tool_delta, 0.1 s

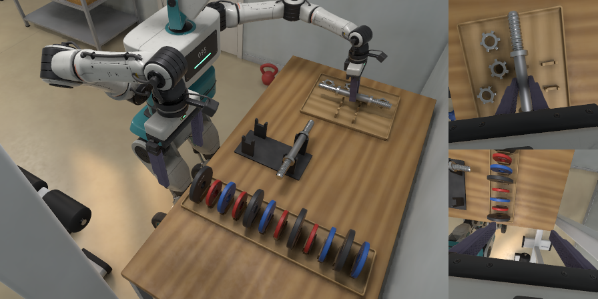R -109 628 507, 0 100 0, -51 0 -86, 128. L 508 923 1068, 15 98 -8, -47 0 -88, 25. Base. Camera 988, -1 76 65, 100 1 0

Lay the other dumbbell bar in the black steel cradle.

R499501500500500500500 L506500459500501500476 B500500500
